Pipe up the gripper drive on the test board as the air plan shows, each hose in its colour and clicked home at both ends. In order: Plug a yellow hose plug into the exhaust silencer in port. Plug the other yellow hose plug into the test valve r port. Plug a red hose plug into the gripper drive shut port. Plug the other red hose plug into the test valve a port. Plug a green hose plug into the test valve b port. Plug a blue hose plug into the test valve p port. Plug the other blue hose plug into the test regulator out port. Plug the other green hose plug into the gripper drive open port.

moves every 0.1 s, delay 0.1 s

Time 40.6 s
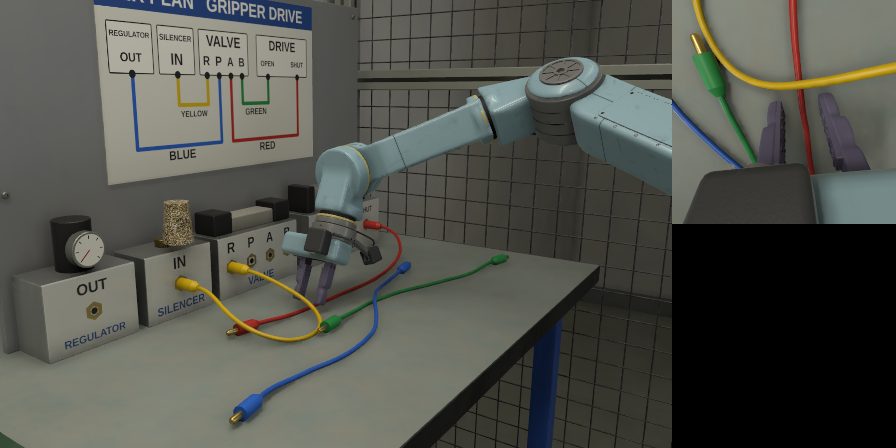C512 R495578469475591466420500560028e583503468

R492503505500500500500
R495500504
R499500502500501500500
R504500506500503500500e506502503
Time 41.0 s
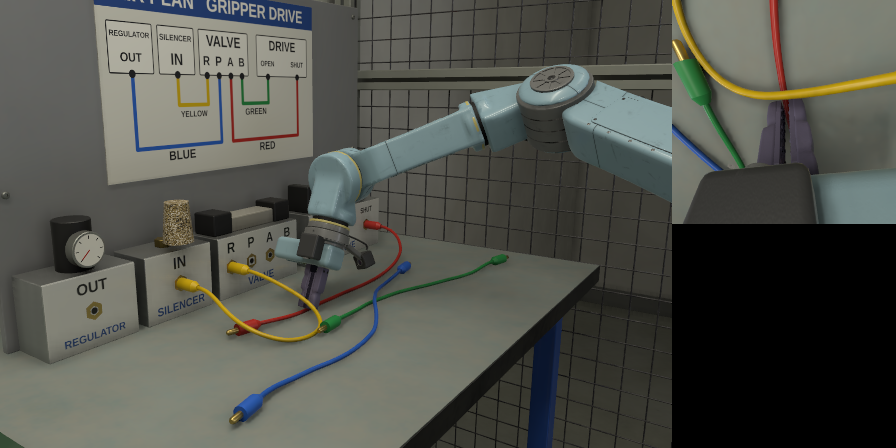C512 R493579470475591466420500560005e580505468

R510499512500505500500e512500505
R519499518500508500500e520496507
R525498521500511500500e526493508
R529499521500512500500e530491507
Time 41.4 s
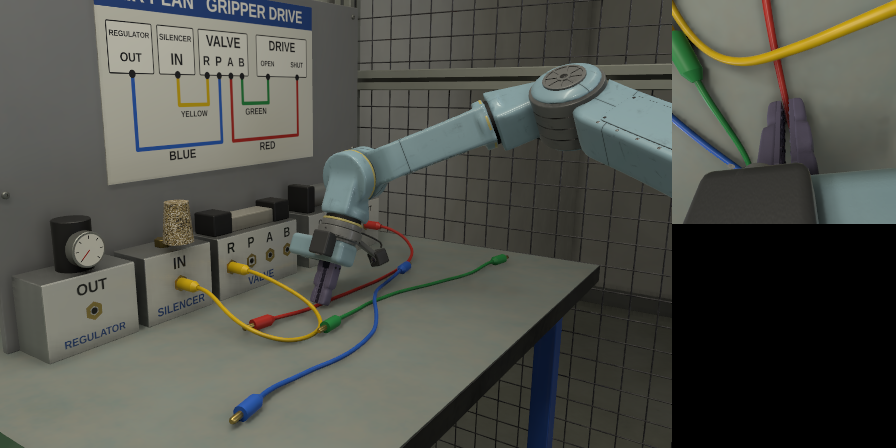C512 R498579476472591469426500567005e585505470

R530500518500511500500e531491506
R532500517500511500500e532490505
R533500516500511500500e532490504
R533500515500511499500e530490502
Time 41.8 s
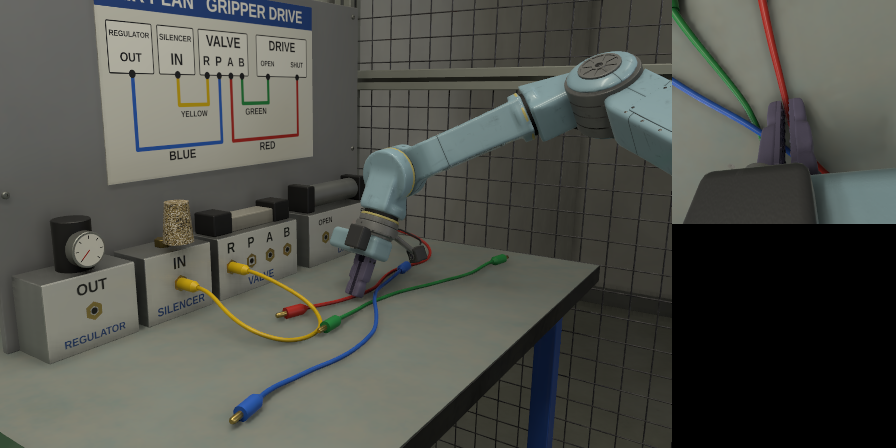C512 R512579484467591474439500579005e599501472

R532500515500511499500
R525500512500509500500
R517501509500506500523
R509500505500503500500
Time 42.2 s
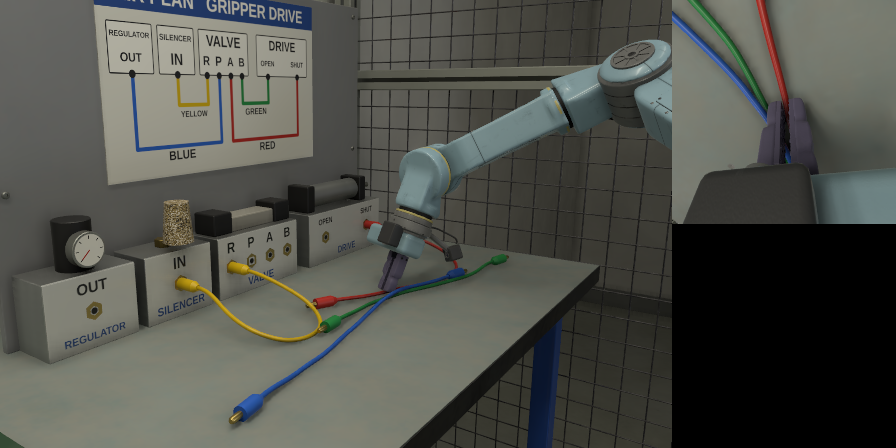C512 R524579490464591479451500587006e611497473

hold
R500500500
R500500500
R503495500
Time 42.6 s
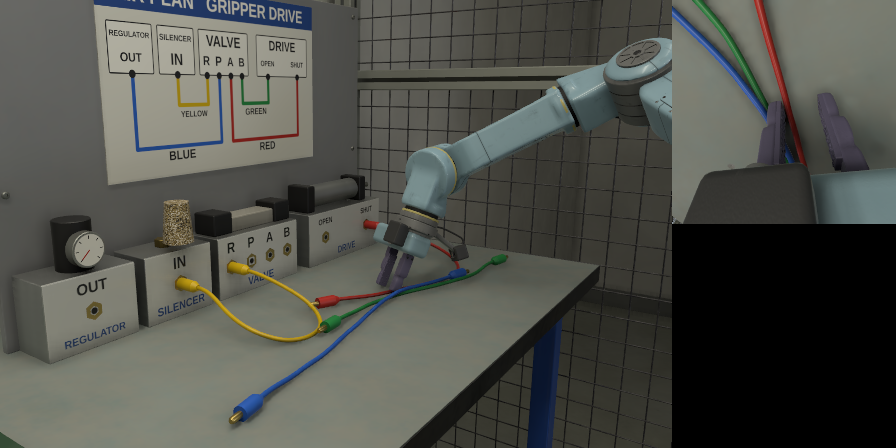C512 R525579491463591480453500588028e613496473

R504489498
R498483493501499500500
R488481488501497500500
R477484482501496501500
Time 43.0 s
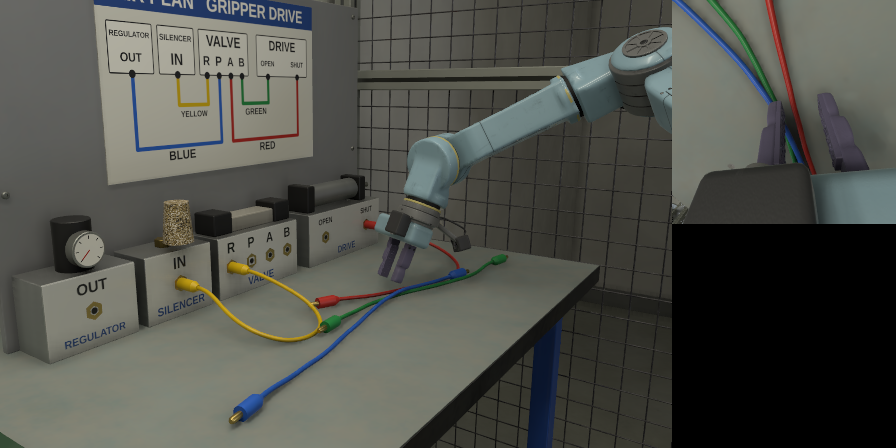C512 R525573489463591480452499587028e614493472

R470489477501496501500
R468493475501497501500
R469496477501497500500e476499495
R477498483501498500500e482502497
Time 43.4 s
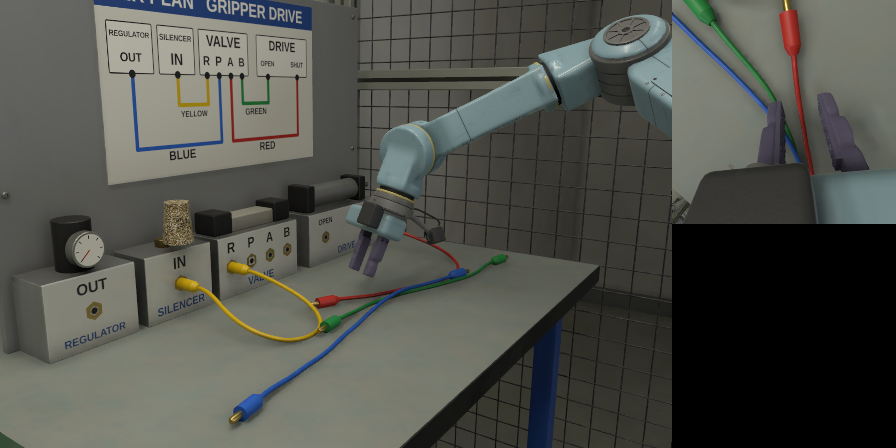C512 R513569479463591480447498585028e605489469

R485499489e488501498
R494499495500499501500
R498500499
R500501500500500500500
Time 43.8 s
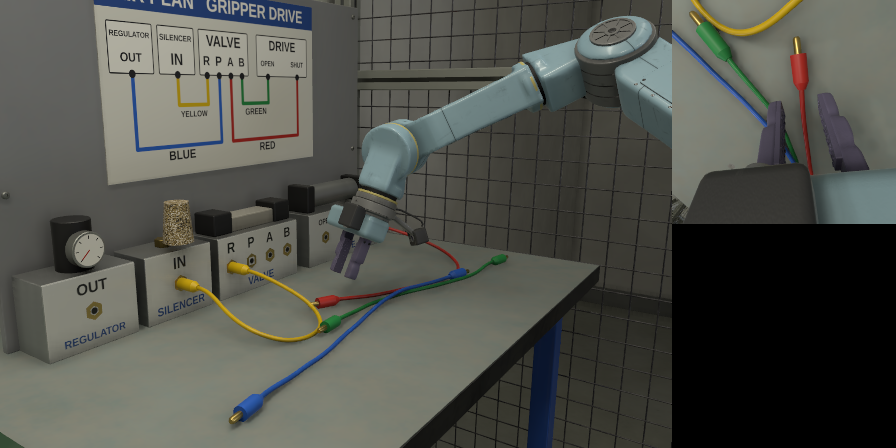C512 R507568475463591479445497584028e599490468

hold
R499501500500500500495
R496505500500501500500
R492511499500503500500
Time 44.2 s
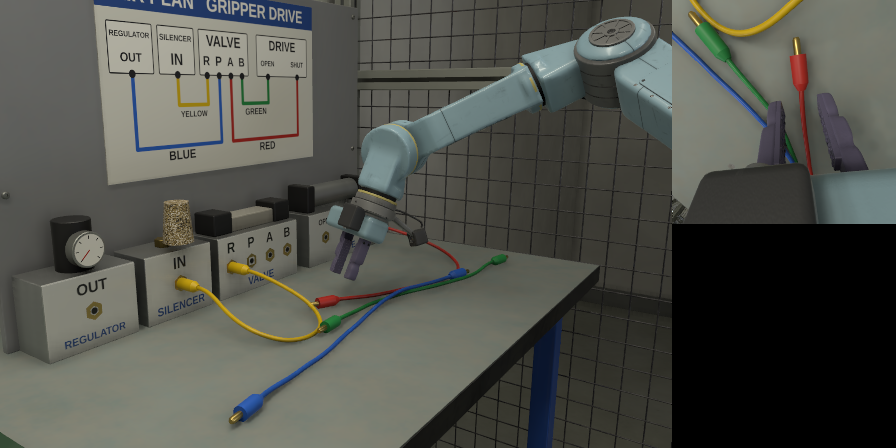C512 R507569475463591480446497584024e599490468

R489517498500503500500
R489521497500503500500
R491519497
R494513498501500500477
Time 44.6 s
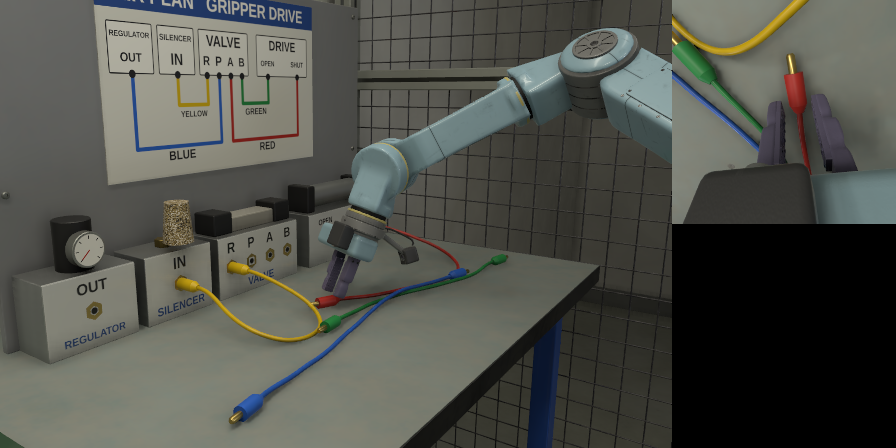C512 R502577474463591481449497586023e594493469

R497506501
R498502502500500500500
hold
hold
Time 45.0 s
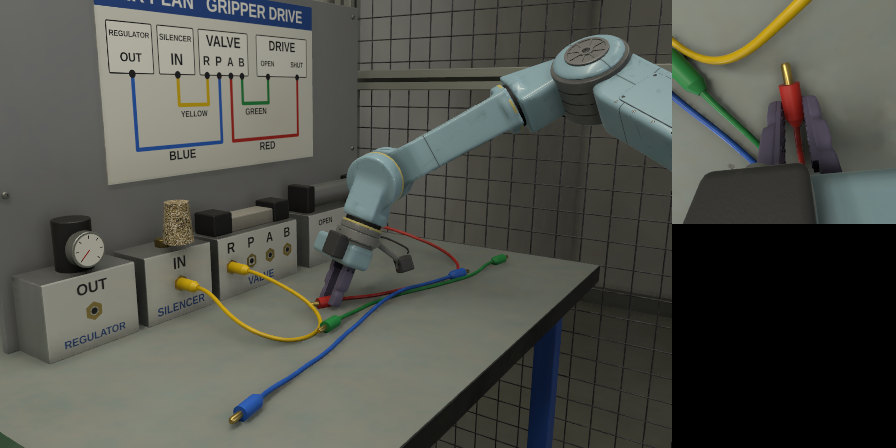C512 R501579474463591481449497586016e592496469

hold
hold
hold
R499493500500501500500
R499486500500503500500
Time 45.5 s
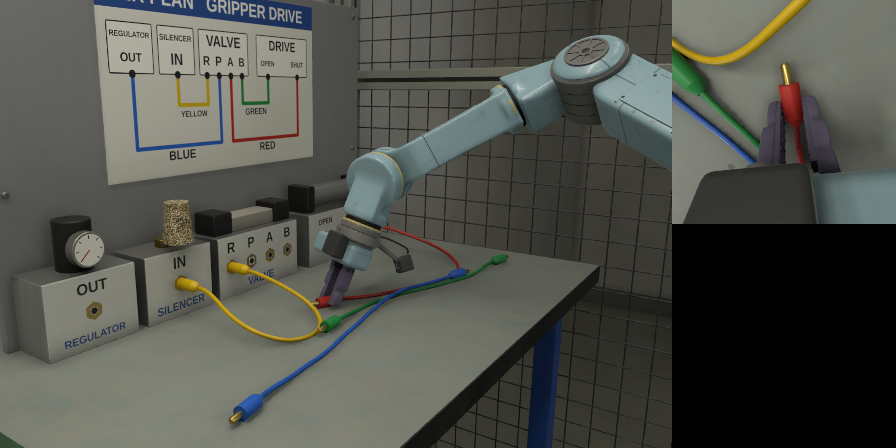C512 R501579474463591481449497586015e592496469

R498479502500508500500
R497475505500514500500
R495474507500517500500
R494476508501518500500
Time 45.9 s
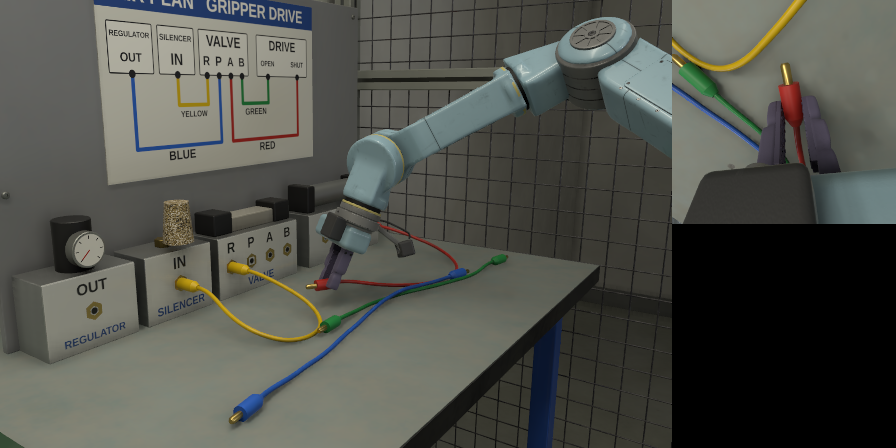C512 R500571475461591486460497592015e592489466

R494478510501519500500
R493479510500519500500
R492482511500518499500
R491484512501518499500
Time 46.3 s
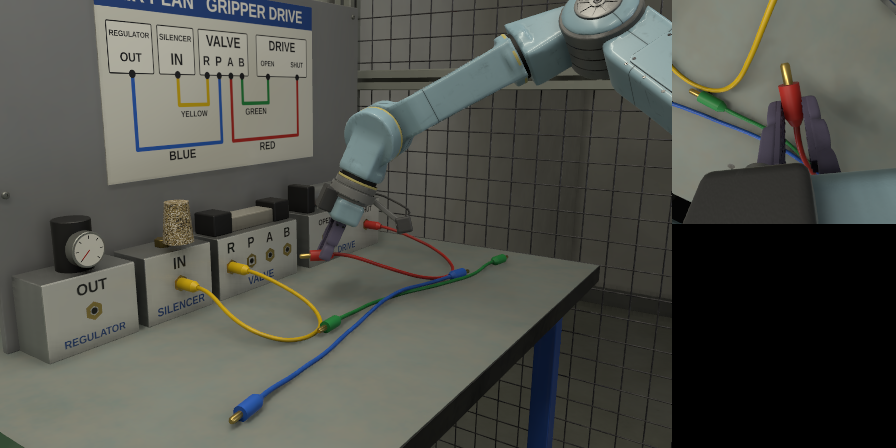C512 R497561479458591497487497599015e590479460

R490486512501518500500e488490488
R490488513500519500500
R490491514500518500500
R489493513501518500500
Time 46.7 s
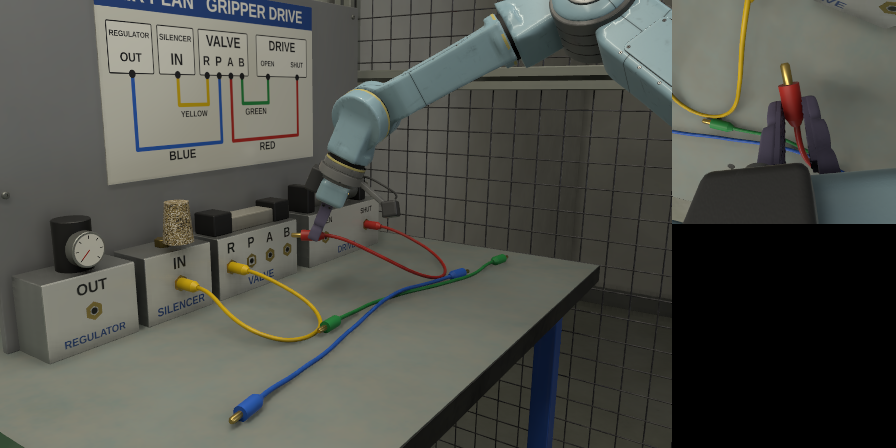C512 R493555485460591509514497599015e584475454

R489497514501518499500
R488499514500518499500
R488501513500518500500
R489503512501517500500
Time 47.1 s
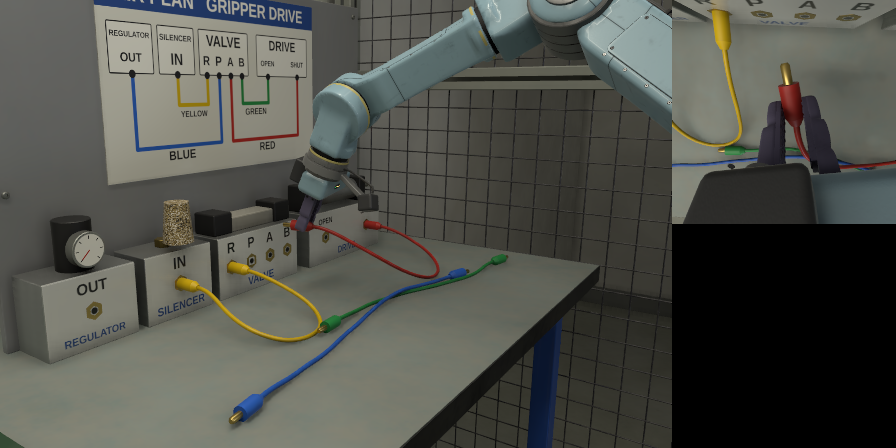C512 R488553491465592519541497591015e576475449

R492503509500513500500
R495503506500508500500
R498501503
R499500501500501500500
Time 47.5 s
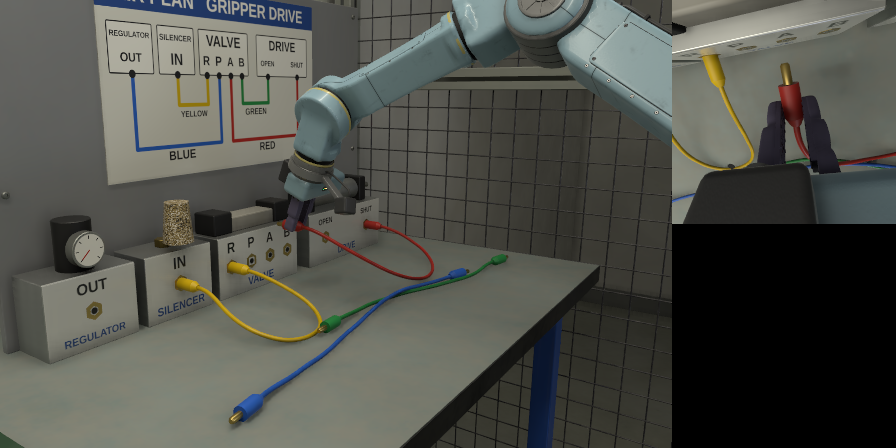C512 R485554495469592526558496582015e569477447

hold
hold
R500508500
R500516500
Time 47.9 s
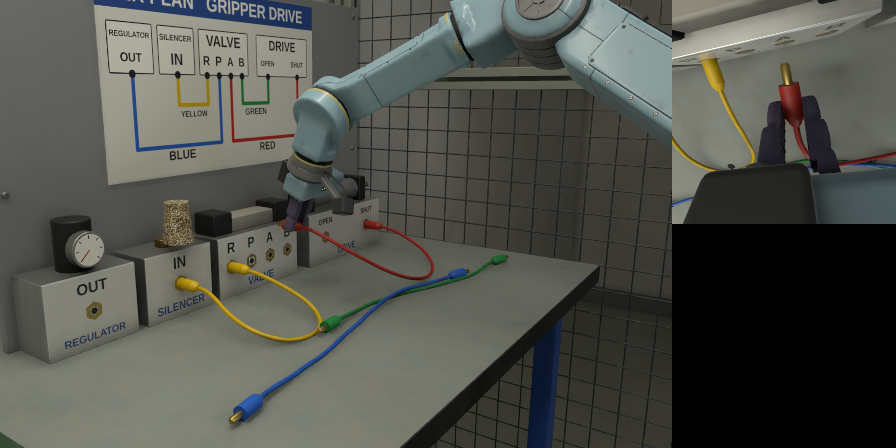C512 R484554495469592526559496581015e568478447

R500525501
R499529502
R496525504
R494518506
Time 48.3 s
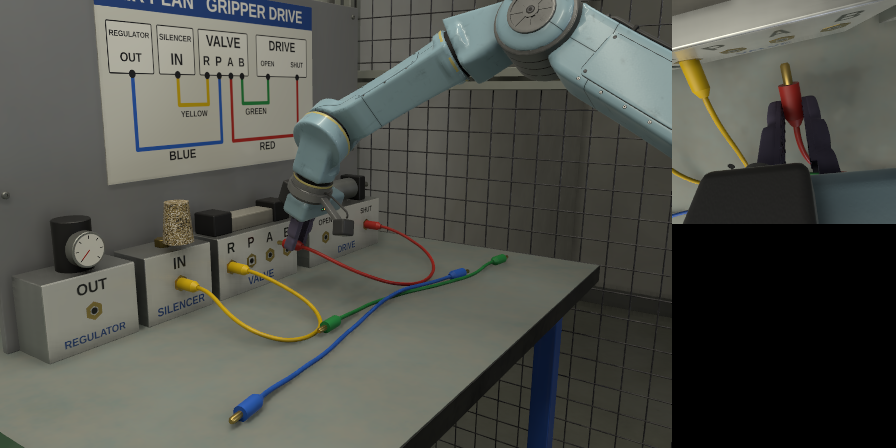C512 R484564495469592526558496581015e566482448

R494509506
R494503505
R493499505
R492500505
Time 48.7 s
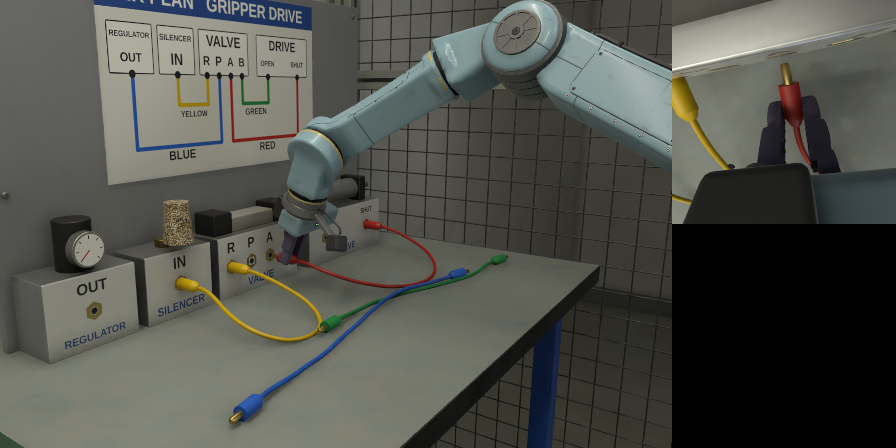C512 R482569498469592526558496581015e564487450

R492500505
R491500507
R489500508
R490500508500500501500
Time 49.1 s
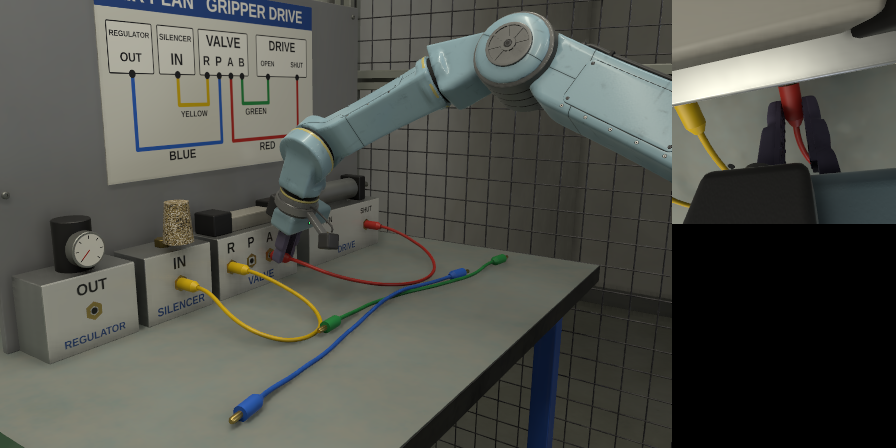C512 R479569500470592526559496581015e561491450

R490501507
hold
R498500502
R501500500
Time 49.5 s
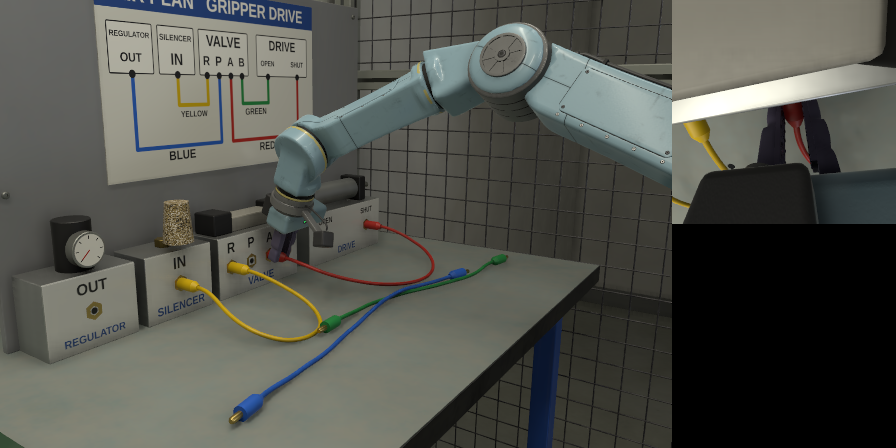C512 R477569501471592525559497581015e559494450

Re505498503
R501500499
hold
hold
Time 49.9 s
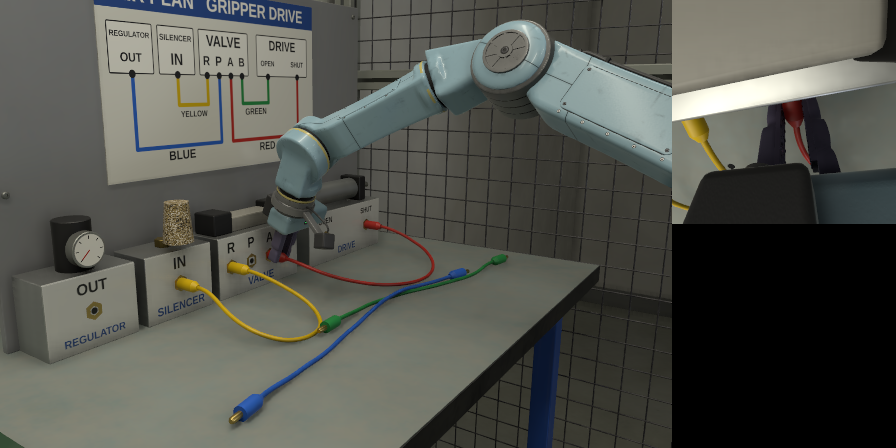C512 R477569501469592526559497581015e561493451

R501500499500500500513
hold
hold
hold
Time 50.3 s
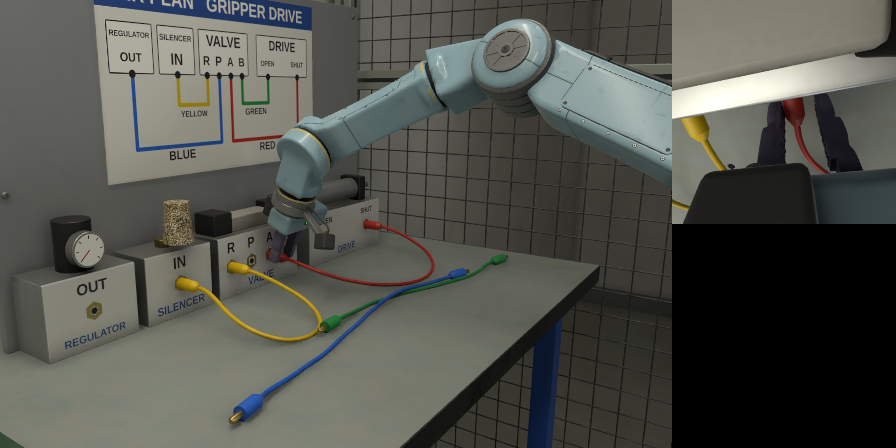C512 R478569500469592526559497581029e561493451

R501496499
R503490496
R504486494500496500500
R504486493500490500500
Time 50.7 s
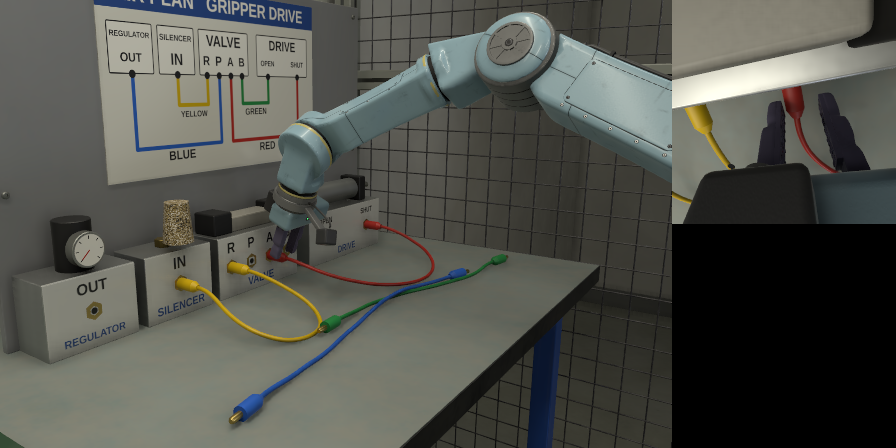C512 R478566499469592526558497581029e562491450

R505488492500485500500
R507489491500483500500
R508491489500482500500
R510492487500482500500
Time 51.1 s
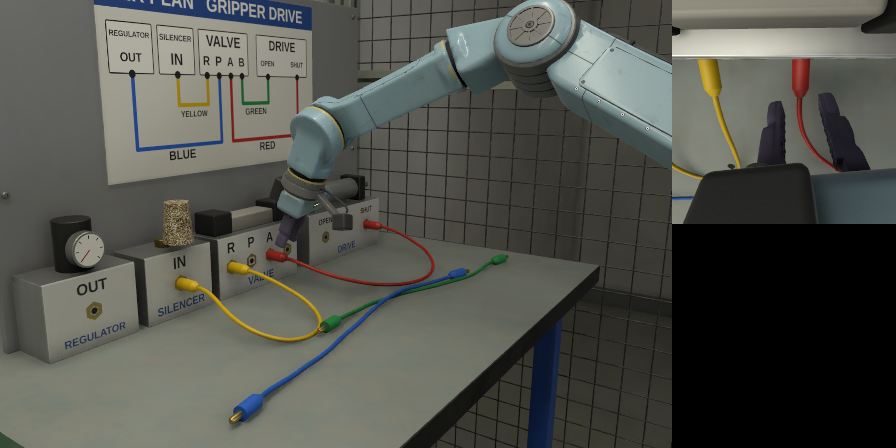C512 R481561496464591519539497592029e568486452

R511493486500482500500
R512495485500482500500
R512498484499482500500
R513498483499482500500
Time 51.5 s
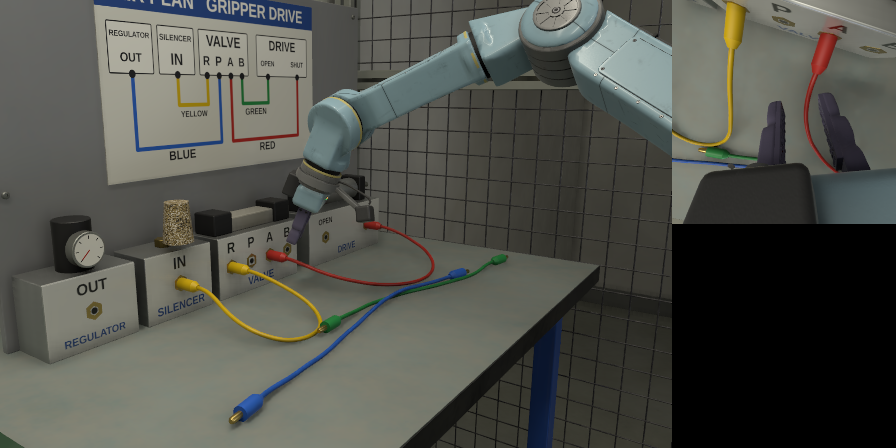C512 R486558489460591508512496599028e576483455

R514499482500482500500
R515500481500482500500
R515501481499482501500e520502510
R515503480499481501500e519504511
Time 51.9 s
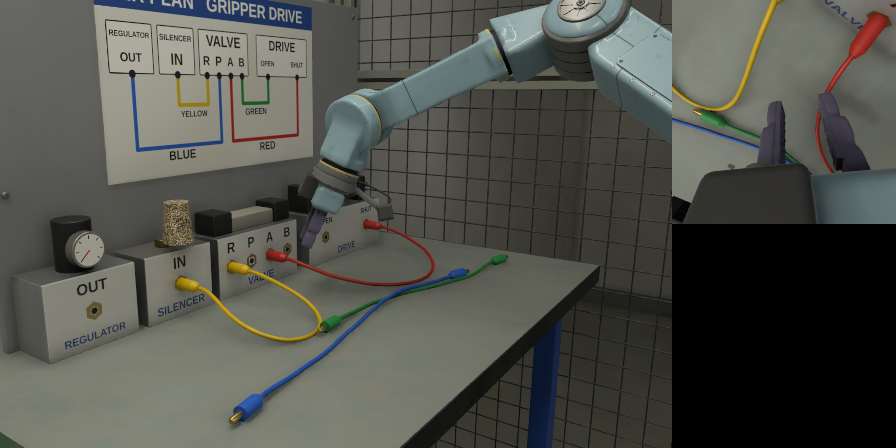C512 R492558481459591497485496599029e584481458

R515504480499481500500e516504509
R514505479500482500500e514504507
R514506481500482500500
R514507480499482500500
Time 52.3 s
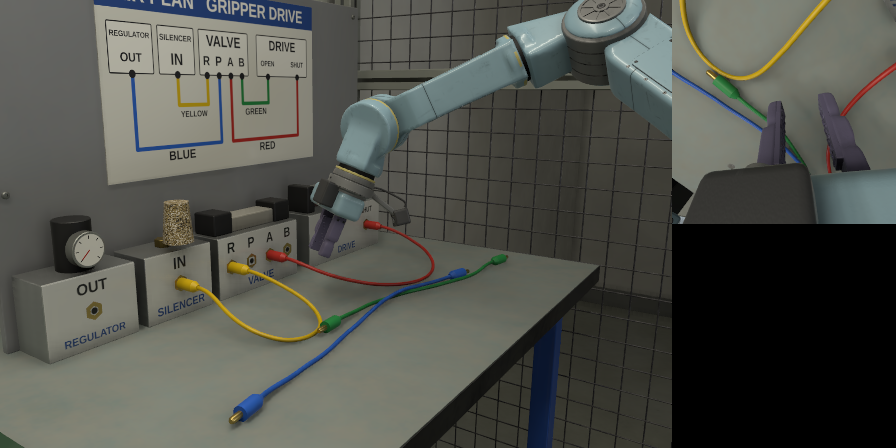C512 R498560472461591486458496591028e592482462

R513507481499482500500
R512508482499482500500
R511509482499482500500
R509510483500482500500
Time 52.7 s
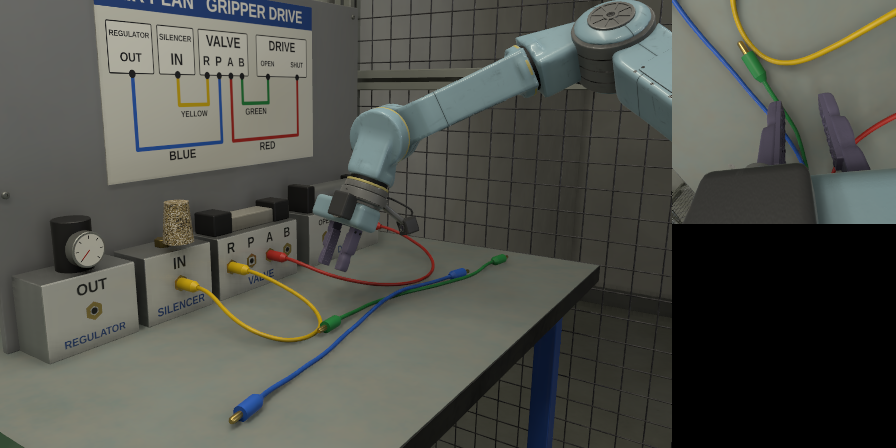C512 R504563463467591474433497574029e596486465

R508510484500482500500
R507511486499483500500
R505509489499486500500
R503506492500490500500
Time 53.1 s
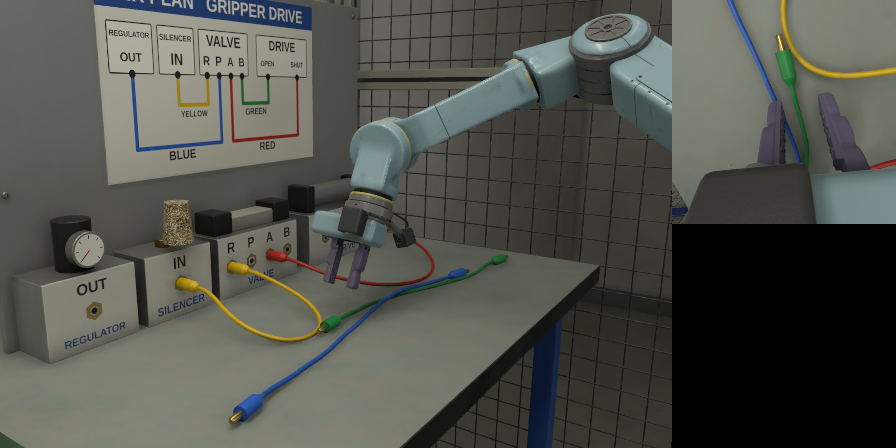C512 R507567458474591467418497557028e596489467

R501503496500494500500
hold
R500500500
hold
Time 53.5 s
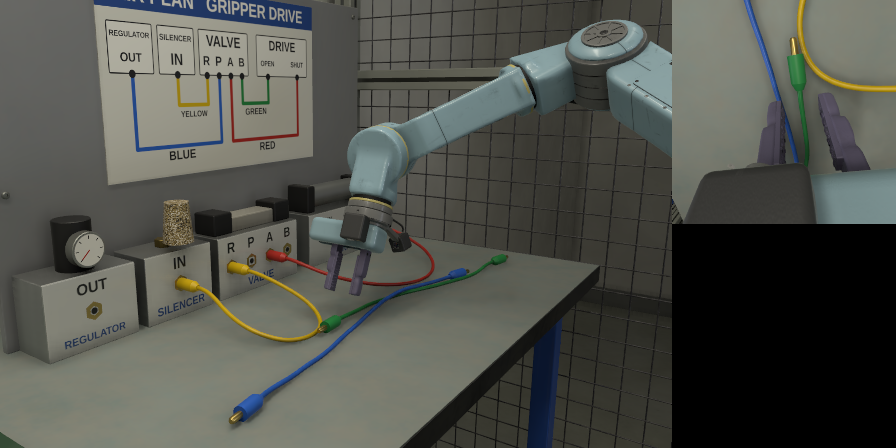C512 R508569456476591465414497550028e596491468

hold
R500505504500501500494
R501511507
R499516503500501500500
R496519497500501500500
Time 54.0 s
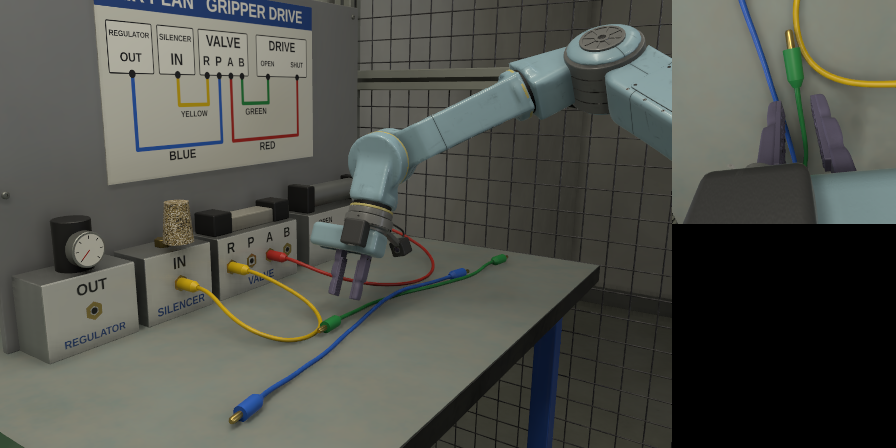C512 R508572458476591465414496551023e595492468

R495519494e492512503
R495515494e494509502
R495509492e494506501
R494503490
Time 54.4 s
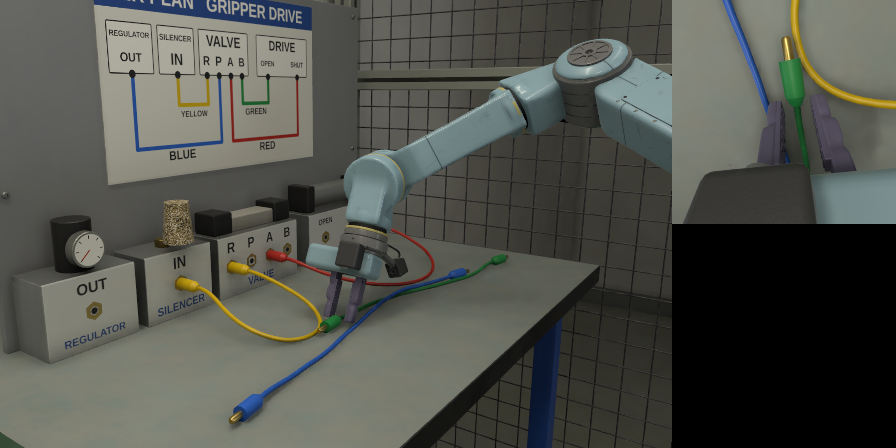C512 R506579455476591465415497552023e593497469

R495500491
R495500493500500500478
R496500496
R497500500
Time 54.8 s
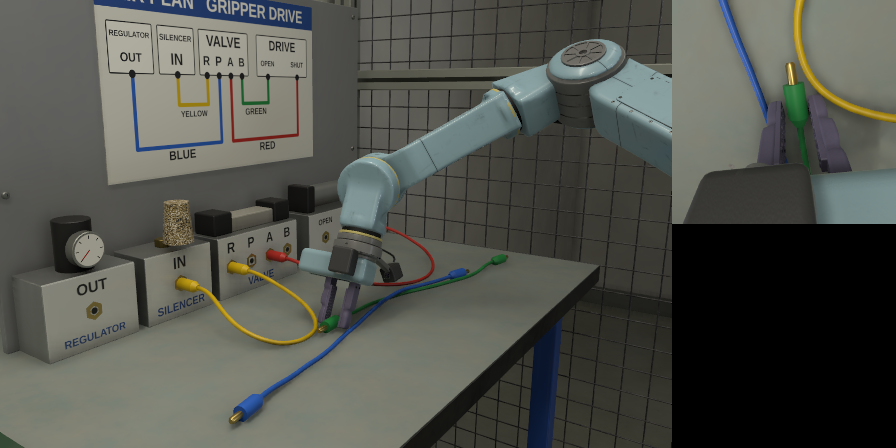C512 R503579452476591465415497552017e590497469

R498500501
hold
hold
hold
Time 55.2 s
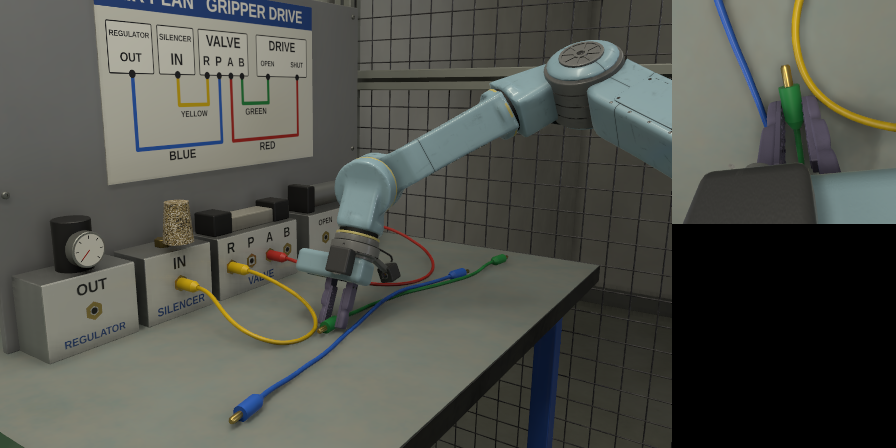C512 R503579452476591465415497552015e589497469

R500493500500501500500
R500486501500503500500
R499482505500509500500
R497481508500515500500
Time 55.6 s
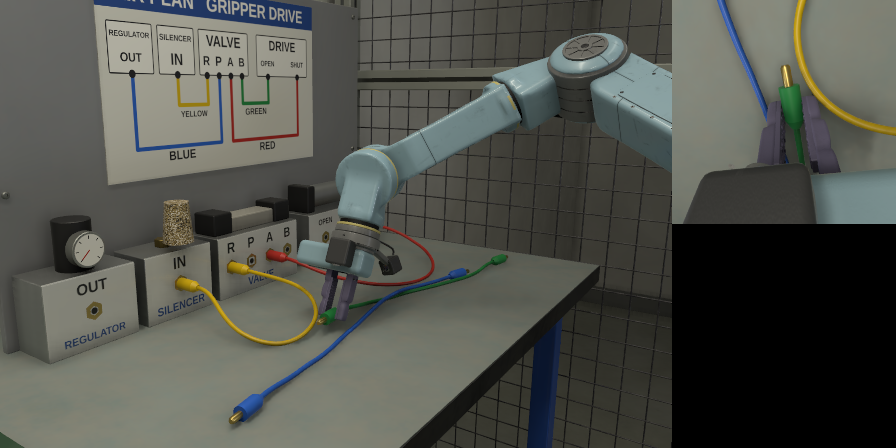C512 R503575452474591466417497555015e590495468

R497480512501518500500
R497481514501519501500
R497483516501519501500
R497484518501519500500
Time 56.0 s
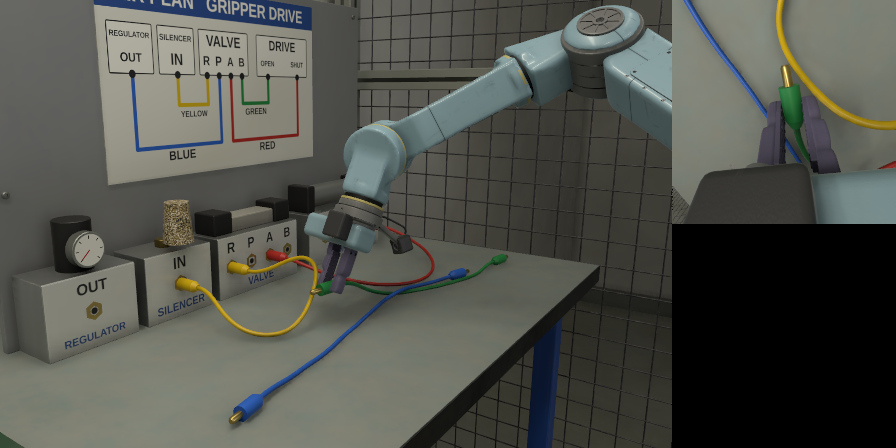C512 R501567458466591475435496576015e593487465

R496484520501519500500
R496485522500519500500e501489493
R496487523500519500500e500491494
R495489524501519500500
